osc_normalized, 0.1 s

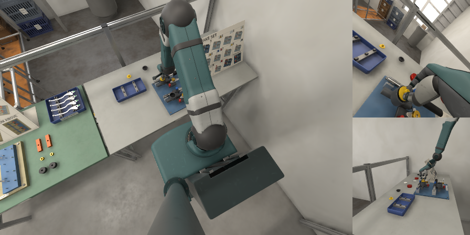R 601 -28 137, 0 0 -100, 100 -8 0, 1, tips 15 35 124, 16 58 126, 6 44 68. Base. Head -25 68. Camera -8 149 934, 34 -16 -93, -42 -91 0

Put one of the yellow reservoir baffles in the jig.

[0.001, 0.007, -0.008, 0.000, 0.000, 0.000, 1.00, 0.000, 0.000, 0.000, 0.000, 0.000, 0.000, 0.000, 0.000, 0.000, 0.000, 0.000, 0.000, 0.000, 0.000]
